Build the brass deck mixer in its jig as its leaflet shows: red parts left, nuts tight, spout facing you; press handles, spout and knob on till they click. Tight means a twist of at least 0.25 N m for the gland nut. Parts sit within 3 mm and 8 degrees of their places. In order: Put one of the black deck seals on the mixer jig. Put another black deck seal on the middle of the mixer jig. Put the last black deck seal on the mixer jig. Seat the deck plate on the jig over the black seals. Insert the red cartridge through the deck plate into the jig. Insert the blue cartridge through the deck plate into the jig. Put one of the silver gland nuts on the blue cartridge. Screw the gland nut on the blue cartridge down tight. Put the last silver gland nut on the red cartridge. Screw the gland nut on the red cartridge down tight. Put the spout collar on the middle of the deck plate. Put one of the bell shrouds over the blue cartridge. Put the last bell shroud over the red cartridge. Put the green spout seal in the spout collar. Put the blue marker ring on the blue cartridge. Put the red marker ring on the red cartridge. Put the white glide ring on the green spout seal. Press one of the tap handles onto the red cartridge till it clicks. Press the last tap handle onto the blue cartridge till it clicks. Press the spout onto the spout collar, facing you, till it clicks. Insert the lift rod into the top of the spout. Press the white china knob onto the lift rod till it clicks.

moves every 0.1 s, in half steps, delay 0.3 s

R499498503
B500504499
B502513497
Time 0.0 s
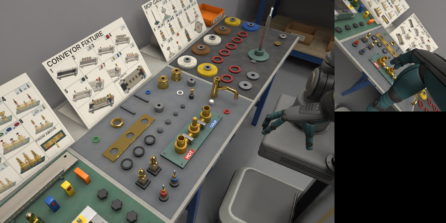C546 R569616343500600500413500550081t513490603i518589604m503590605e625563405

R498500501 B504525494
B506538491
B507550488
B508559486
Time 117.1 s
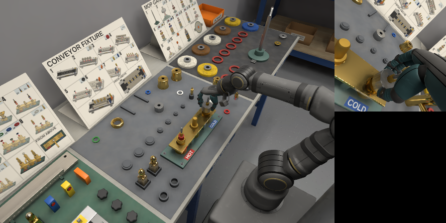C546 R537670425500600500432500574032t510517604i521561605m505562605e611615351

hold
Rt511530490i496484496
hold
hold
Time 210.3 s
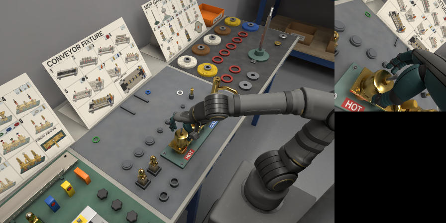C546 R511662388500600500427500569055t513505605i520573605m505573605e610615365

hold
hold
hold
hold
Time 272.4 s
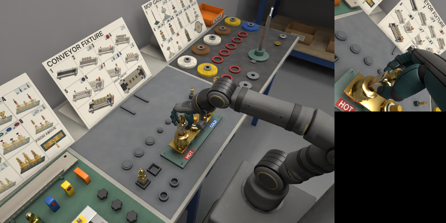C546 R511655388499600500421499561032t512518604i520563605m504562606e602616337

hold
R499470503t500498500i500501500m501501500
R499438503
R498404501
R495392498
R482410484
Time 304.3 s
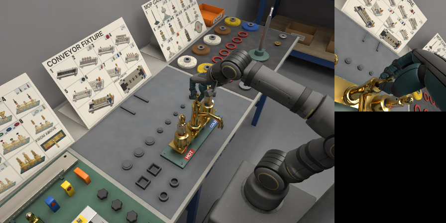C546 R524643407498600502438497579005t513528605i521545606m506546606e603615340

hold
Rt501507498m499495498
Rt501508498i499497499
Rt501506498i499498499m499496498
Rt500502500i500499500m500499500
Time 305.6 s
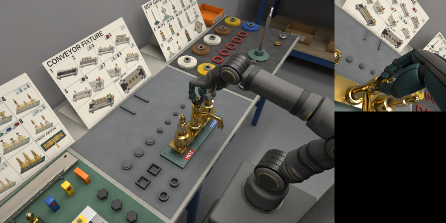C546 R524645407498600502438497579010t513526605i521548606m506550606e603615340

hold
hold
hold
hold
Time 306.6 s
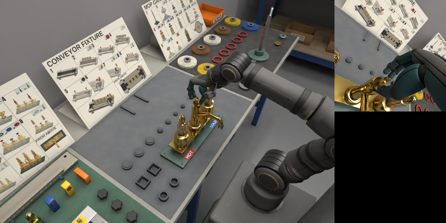C546 R524640407498600502438497579028t513519605i520560606m506560606e602614341

R560506624497486499500
R565518631499486498500
R561534622499488498500
R554554605501488497500
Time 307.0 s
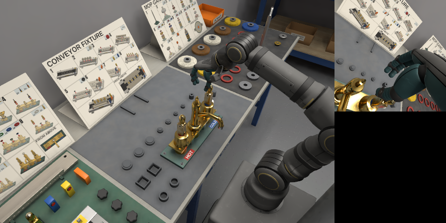C546 R529633417499600501435498576032t512517605i520562606m506562606e600612346

R542584584
R533612566502492499500
R528632555500494500500
R525642550
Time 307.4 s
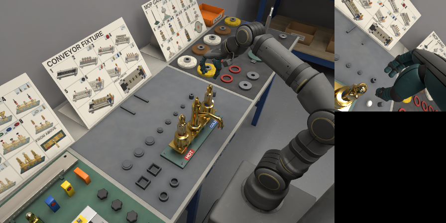C546 R539639436499600500429500571032t512517605i520562606m506562606e596610353

R524644546500496500500
R523642544500496500500
R521630541
R520610537501496497500
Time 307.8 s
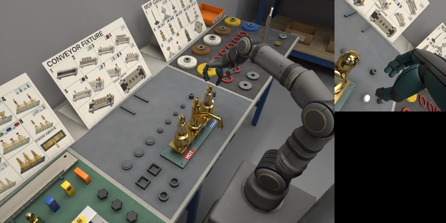C546 R543659444499600500427500568032t512517605i520562606m506562606e593610357

R514574526
hold
hold
hold
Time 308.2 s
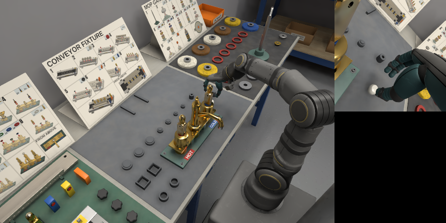C546 R547679450500600499425500567032t512517605i520562606m506562606e586609364

hold
R498500501
hold
hold
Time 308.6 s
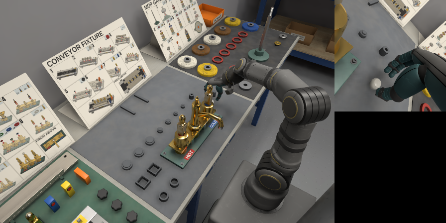C546 R547682452500600500425500566032t512517605i520562606m506562606e585610364

R497500499
hold
R497500499
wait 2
R498514501
R498528501
R498542501
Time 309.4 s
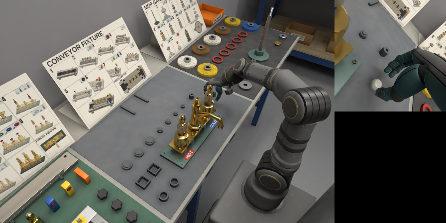C546 R547682451500600500425500566032t512517605i520562606m506562606e585610364

R498542501
R500532500
hold
hold
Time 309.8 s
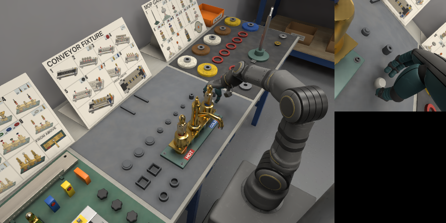C546 R547687451500600500425500566032t512517605i520562606m506562606e583610366

Rt500505500i500496500m499496500
Rt500507500i500494500m499494500
Ri500494500m500494500
Rt500506500i500494500m500493500
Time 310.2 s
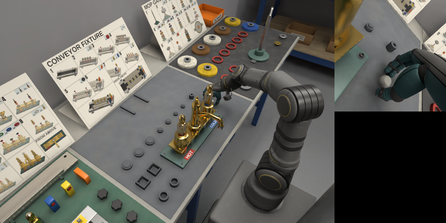C546 R547689451500600500425500566031t513517605i520561606m506561606e582610366

Rt500505500i500494500m500493500
Rt500505499i500494499m500493499
Rt500502499i500498499m500497498
Rt501509497i500496498m500495497
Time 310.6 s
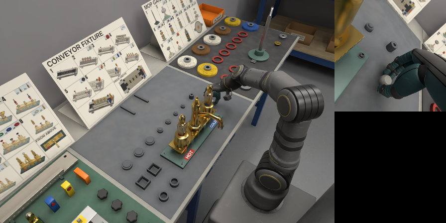C546 R547689451500600500425500566018t513524605i520554606m505554606e582610366

Rt502517495i499494498m500493497
Rt502521493i499492497m499491496
hold
Rt501518494
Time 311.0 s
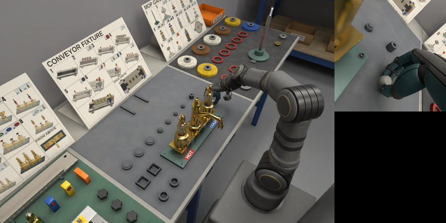C546 R547689451500600500425500566016t513524604i520552605m506553605e582610366

Ri498491498
hold
hold
R496474497
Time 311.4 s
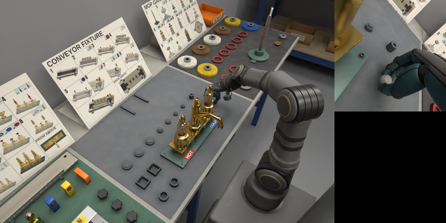C546 R547689451500600500425500566014t513526604i520553605m505553605e582610366

R494444492
R490408483
R486386471
R484374466
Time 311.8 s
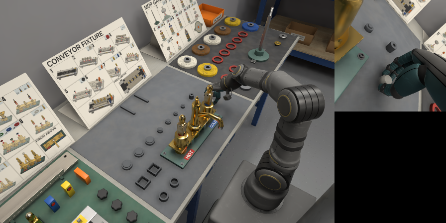C546 R546686451500600500425500566014t513526604i520552606m505553605e584610365

R482366462
R481366460
R480364461
R480366461
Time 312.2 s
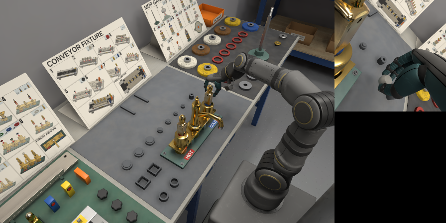C546 R544668446500600500425500566014t513526604i520553606m505553605e592610358

R479368459
R475386450
R468406436
R458436416
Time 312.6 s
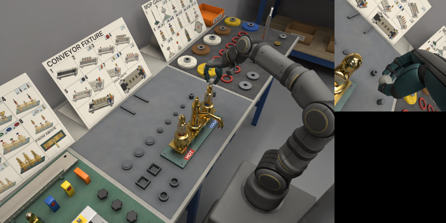C546 R541647440500600500425500566014t513526604i520553606m505553605e595610355

R449458396
R443478383
R441492378
R446504388
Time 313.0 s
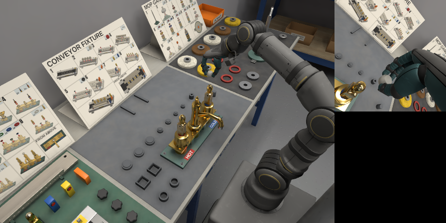C546 R535634428500600500425500566014t513526604i520553606m505553605e598611351

R454512407
R469510439
R483508468
hold
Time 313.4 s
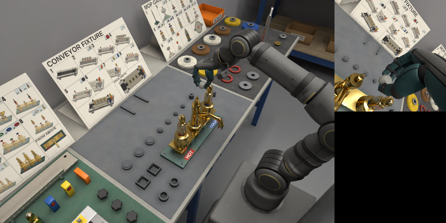C546 R526634410500600501425500566014t513526604i520552606m505553605e602613345

hold
hold
hold
R499498503t500517494i499490496
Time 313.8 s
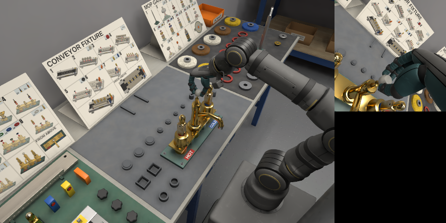C546 R524635406500600500425500566014t513526604i520552606m505553605e603614344

hold
R499500503501500502500
R499506503499500503500
R500510504500500504500
R499514503
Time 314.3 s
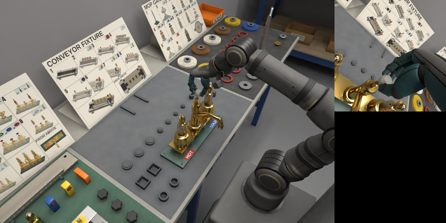C546 R524635406500600500425500566014t511526604i520552605m505553605e603613344

R499518503t503518494
R499522503
R499524503
R501524502
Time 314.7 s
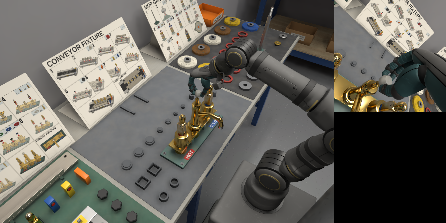C546 R524636406498600500425499566014t511525604i521551605m505553605e604614344

R501520502
R501516502
R499516503
Rt504518494m501492497
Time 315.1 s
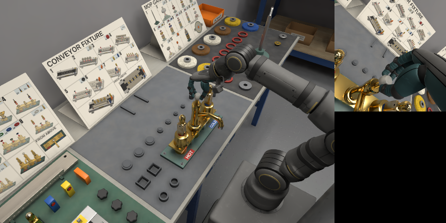C546 R524640406498600500425498566014t511525604i521551605m505552605e605614343

R498508501
R498494501
R498488501
hold
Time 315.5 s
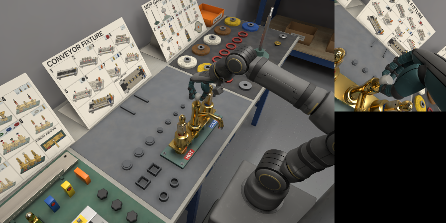C546 R524640406497600501425498566014t511525604i521551605m505552605e605614343

hold
R499496503
hold
hold
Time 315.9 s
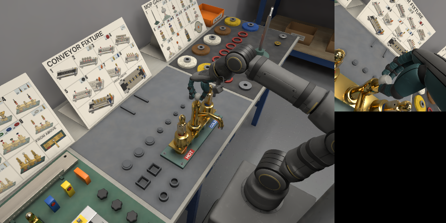C546 R524639406498600500425498566014t512525604i521551605m506552605e604614343

hold
Rt504519494i497491497m499492498
hold
R501500502
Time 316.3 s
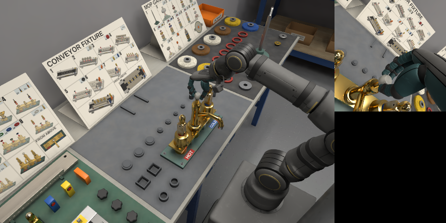C546 R524639406498600500425498566014t512525604i521551605m506552605e604614343

hold
hold
R499504503
R499508503
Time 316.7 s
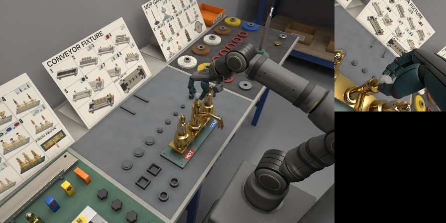C546 R524639406498600500425498566014t514525605i519552605m505552606e604614343

R499514503
R499518503
R501518502
R501520502t500518494i499490497m500493497
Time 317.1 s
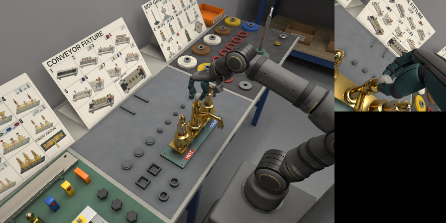C546 R524639406498600500425498566014t514525605i519552605m505552606e605614343

hold
R499516503
R498502501
R498488501
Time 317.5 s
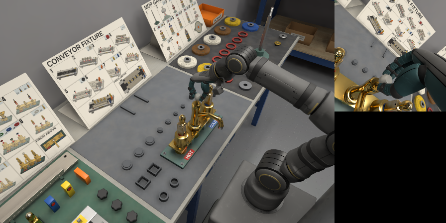C546 R524640406497600501425498566014t514525605i519552605m506552605e605614343

R498486501
hold
hold
hold
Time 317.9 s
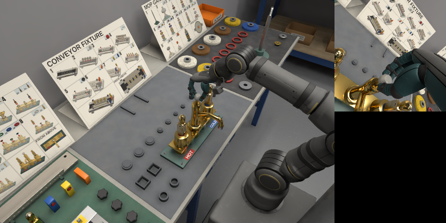C546 R524639406498600500425498566015t514525605i520552605m506552606e605614343

hold
R499504503t501522492i498488496m499491496
R499508503t501521492i498489496
Rt500507498i499496499m500497499
Rt500499500i500501500m501501500
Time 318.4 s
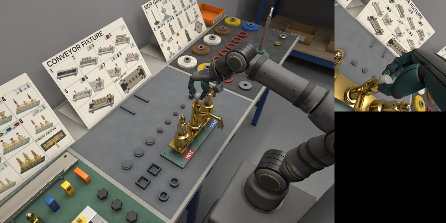C546 R524639406498600500425498566014t513525604i520552605m506552606e604614343

Rt500498500i500502500m501502500
Rt500498500i500502500m500502500
Rt500498500i500502500m500502500
Rt500495500i500505500m500507500
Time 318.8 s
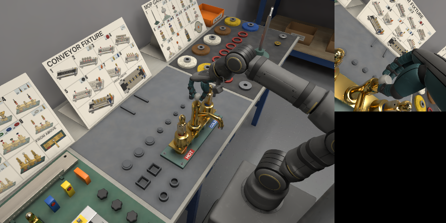C546 R524640407498600500425498566018t513523605i520554606m506554606e605614343

Rt500494500i500506500
Rt500496500
hold
hold
hold
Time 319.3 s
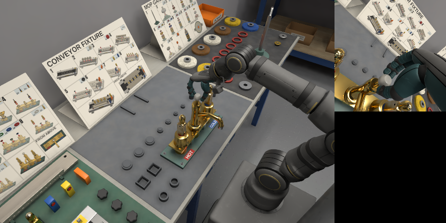C546 R524640407498600500425498566029t513518605i519559606m506560606e605614343

Rm499500499
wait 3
R500478500t500498500i500503500m500502500
R502454499t500492500i500508500m500508500
R507424497500498500500t500491500i500509500m500509500
R515404491499494498500
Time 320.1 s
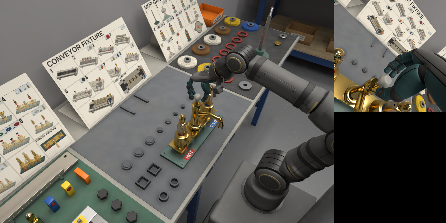C546 R524639407498600500425499566032t513517605i520561606m505562605e604614343

R531396481499490498500
R542396472499486498500
R546410470499486498500
R539426475499488498500
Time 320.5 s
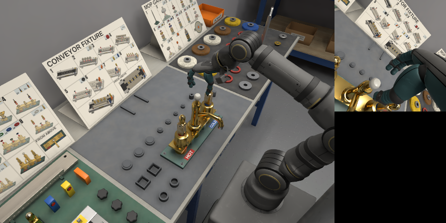C546 R526626405499600500424499565048t513509605i520570606m505570605e603613345

R525452484499492498500
hold
hold
hold
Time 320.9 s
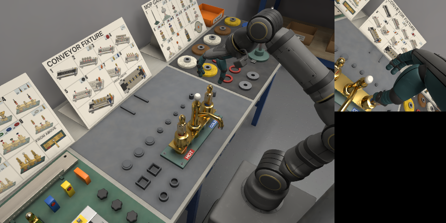C546 R533613401499600500419499559049t513508605i520570606m505570605e603613346

hold
hold
hold
hold
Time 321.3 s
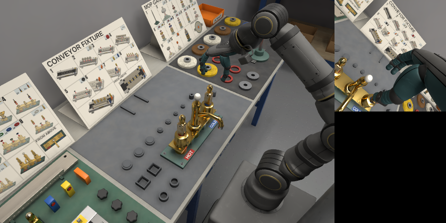C546 R533612400500600500419500559049t513508605i520570606m505570605e603613346

hold
hold
hold
hold
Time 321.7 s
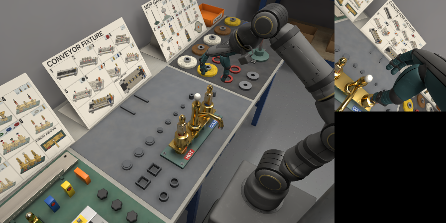C546 R533612400500600500419500559049t513508605i520570606m505570605e603613346

hold
hold
hold
hold
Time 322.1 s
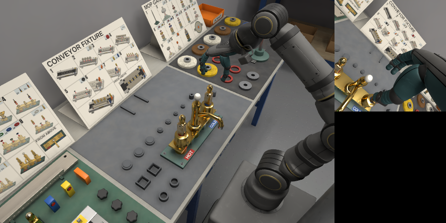C546 R533612400500600500419500559049t513508605i520570606m505570605e603613346

done
